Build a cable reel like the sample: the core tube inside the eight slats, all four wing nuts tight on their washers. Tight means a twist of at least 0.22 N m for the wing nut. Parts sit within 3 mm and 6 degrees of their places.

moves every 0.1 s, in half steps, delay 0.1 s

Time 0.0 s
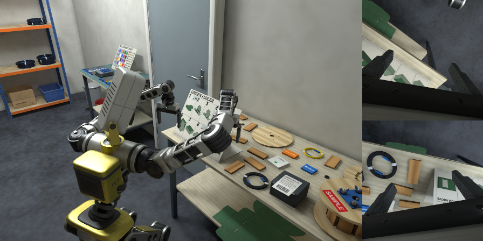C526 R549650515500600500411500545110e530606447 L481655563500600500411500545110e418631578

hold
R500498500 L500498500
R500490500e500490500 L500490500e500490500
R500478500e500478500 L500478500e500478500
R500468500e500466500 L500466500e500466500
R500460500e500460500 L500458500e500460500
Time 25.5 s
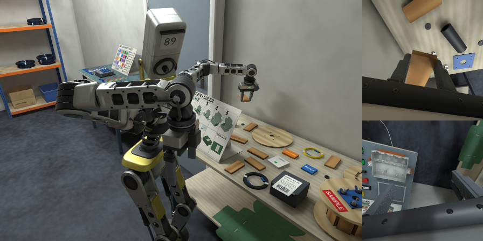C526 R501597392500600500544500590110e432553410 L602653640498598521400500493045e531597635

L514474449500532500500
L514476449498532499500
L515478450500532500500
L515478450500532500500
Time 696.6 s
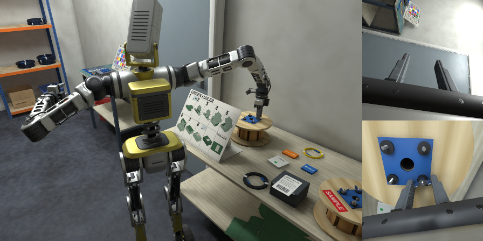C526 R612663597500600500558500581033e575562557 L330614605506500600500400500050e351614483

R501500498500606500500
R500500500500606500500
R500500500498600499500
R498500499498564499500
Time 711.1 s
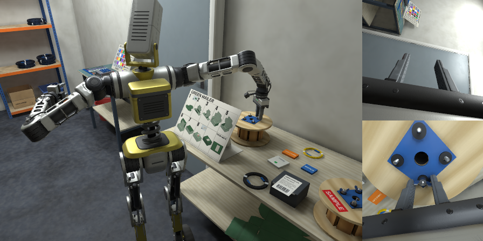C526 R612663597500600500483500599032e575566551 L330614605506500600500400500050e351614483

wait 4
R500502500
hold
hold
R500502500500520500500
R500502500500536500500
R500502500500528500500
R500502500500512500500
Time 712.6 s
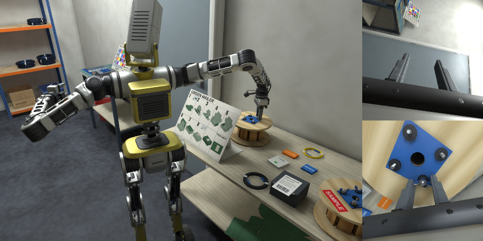C526 R612663597500600500502500600032e575565552 L330614605506500600500400500050e351614483

R500502500500528500500
hold
R500502500500504500500
hold
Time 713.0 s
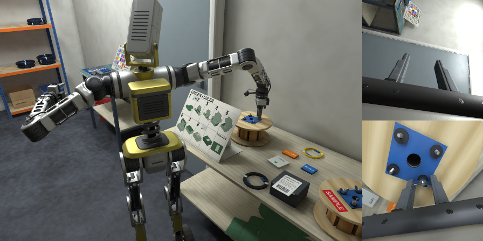C526 R612663597501600500517500599032e575565553 L330614605506500600500400500050e351614483

hold
R500502500500530500500
R500504500500554500500
R500504500500544500500
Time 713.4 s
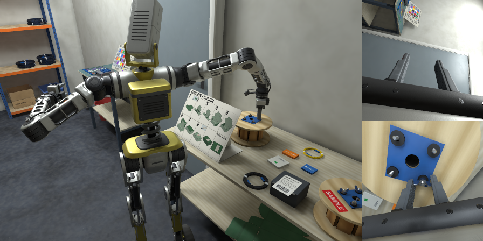C526 R612663597501600500531500595032e575564553 L330614605506500600500400500050e351614483

R500502500
hold
hold
R500502500499500502514
R500502500499500502511
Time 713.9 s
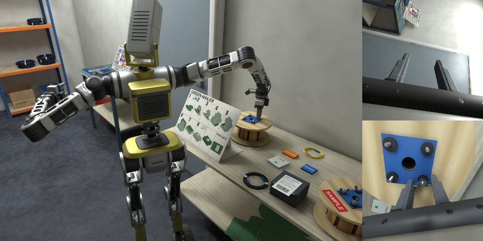C526 R612663597501600500543500590033e575563555 L330614605506500600500400500050e351614483

hold
hold
R500500500500480500500
R500500500500444500500
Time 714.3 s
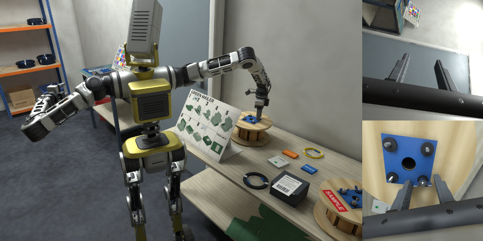C526 R612664597500600500543500590044e575563555 L330614605506500600500400500050e351614483

R500500500500420500500
R500502500500410500500
R500502500500408500500
R500500500500410500500
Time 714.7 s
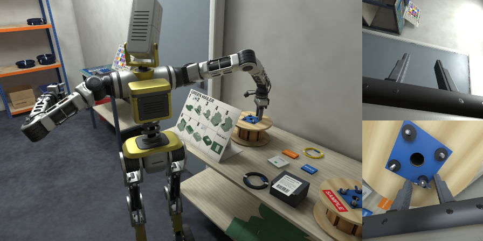C526 R612664597500600500492500600044e575566552 L330614605506500600500400500050e351614483

R500500500500430500500
R500500500500464500500
hold
hold
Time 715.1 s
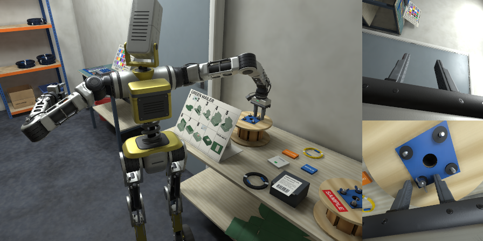C526 R612664597500600500446500584044e575569549 L330614605506500600500400500050e351614483

R500500500500502500460
R500500500500502500460
R500500500500500500467
hold
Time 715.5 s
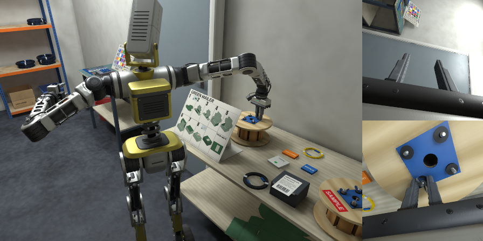C526 R612664597500600500446500584013e575569549 L330614605506500600500400500050e351614483

hold
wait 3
R500500500500536500500
R500500500500564500500
R500500500500550500500
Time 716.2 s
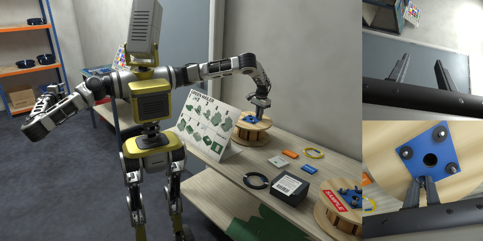C526 R612664597500600500454500589014e575568550 L330614605506500600500400500050e351614483

hold
hold
hold
R500500500500504500527
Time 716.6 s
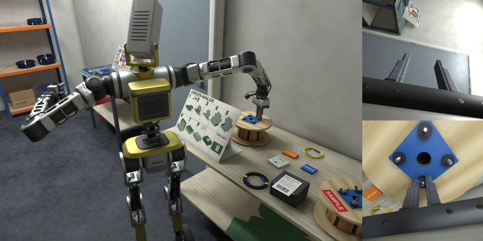C526 R612664597500600500474500596014e575567551 L330614605506500600500400500050e351614483

hold
hold
hold
hold
hold
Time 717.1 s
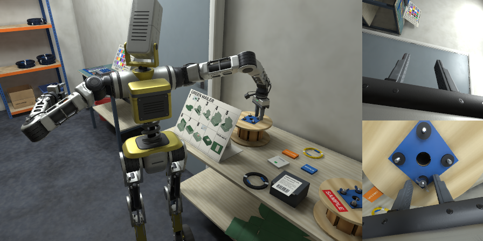C526 R612664597500600500475500597041e575567551 L330614605506500600500400500050e351614483

R500494500
R499486502
R497476505
R496470514
R490470530
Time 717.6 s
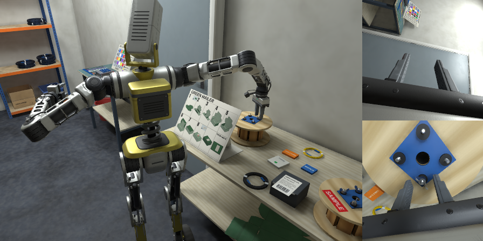C526 R612661597500600500475500597041e575566550 L330614605506500600500400500050e351614483

R485474545
R481484559500504500500
R480494568500510500500
R477500573500516500500
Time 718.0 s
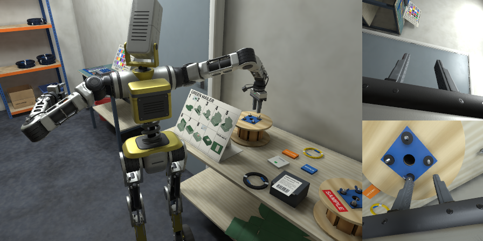C526 R609655606500600500476500597041e575564554 L330614605506500600500400500050e351614483

R476504575500522500500
R476508575500524500500
R477512576501526498500
R477512576501526498500
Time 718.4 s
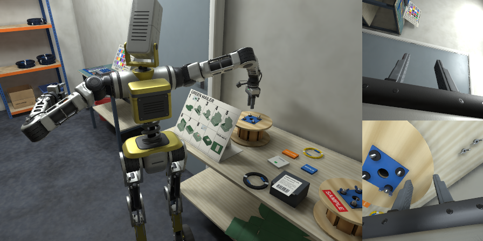C526 R604656622500600499491501600041e577566566 L330614605506500600500400500050e351614483

R478512574500526500500
R477512573502526501500
R477510573500526500500
R477508573501526498500
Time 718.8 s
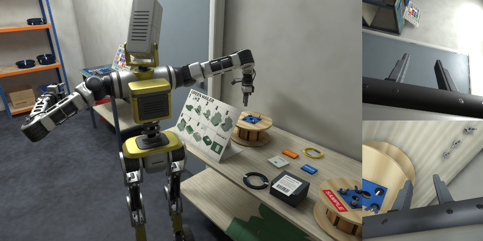C526 R600659638500600500511500599041e578571577 L330614605506500600500400500050e351614483

R474508574501526498500
R475512572500524500500
R476518570500520500500
R479526565500516500500
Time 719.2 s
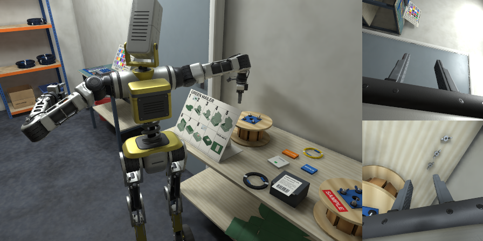C526 R594661654500600499529500596041e578579589 L330614605506500600500400500050e351614483

R481534562501510498500
R484542558503504499500
R485548552
R489550543
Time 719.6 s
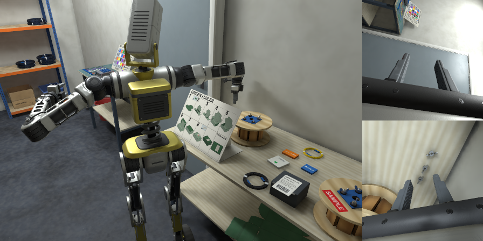C526 R590668667500600500537500593041e574591601 L330614605506500600500400500050e351614483

R490552534
R492552523
R494552513
R497548505
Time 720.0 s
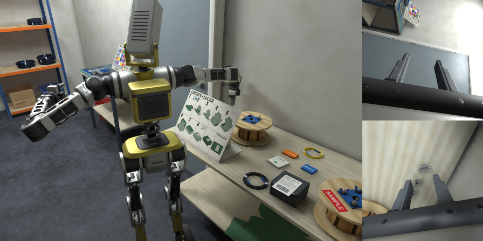C526 R588679675500600500537500593041e568601609 L330614605506500600500400500050e351614483

R498542503
R499532502
R499520502
R500508500
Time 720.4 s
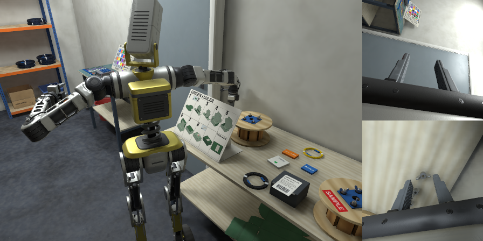C526 R587688676500600500537500593041e564606613 L330614605506500600500400500050e351614483

hold
hold
hold
R502504501
R503508499500498500500
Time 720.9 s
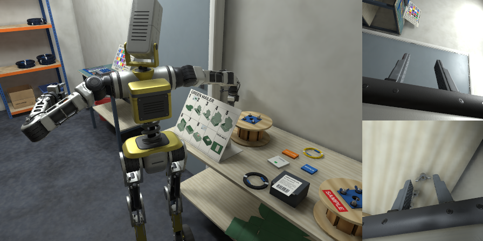C526 R587689676500600500537500593041e564607613 L330614605506500600500400500050e351614483

R500510500
R500514500500498500500
R500516500
R500516500
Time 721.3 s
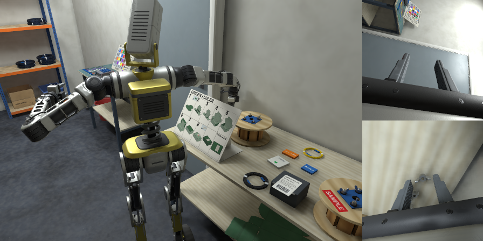C526 R588691676500600500536500593041e563608614 L330614605506500600500400500050e351614483

R500514500
R500510500
R499506502
hold
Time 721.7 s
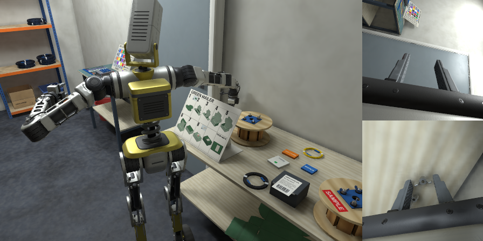C526 R588694676500600500536500593041e561610615 L330614605506500600500400500050e351614483

hold
hold
R500500500500500500460
hold
hold
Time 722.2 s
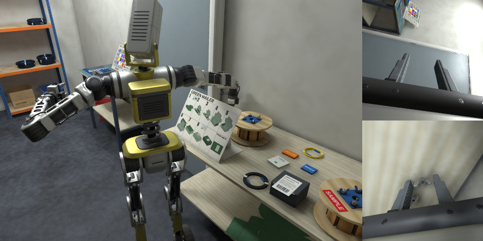C526 R588695676500600500536500593033e561611615 L330614605506500600500400500050e351614483

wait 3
R500498500
R500492500
R501482498
R501474498500498500500
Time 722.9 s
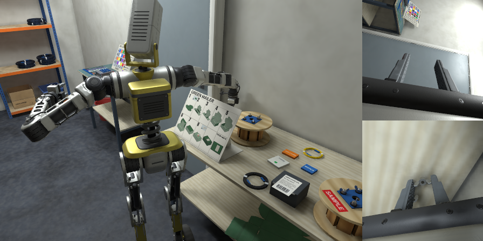C526 R587693676500600500536500593033e561610615 L330614605506500600500400500050e351614483

R501466498500492500500
R501456498500486500500
R502448497499480502500
R502446494499472502500
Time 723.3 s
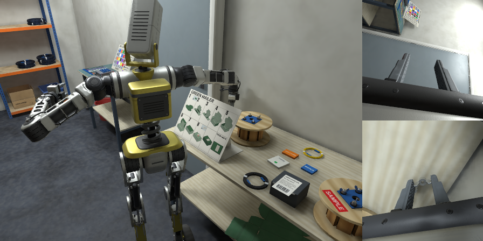C526 R588685675500600500529500596033e565606612 L330614605506500600500400500050e351614483

R501448491500466500500
R499452487500464500500
R500460481500462500500
R502468475500462500500
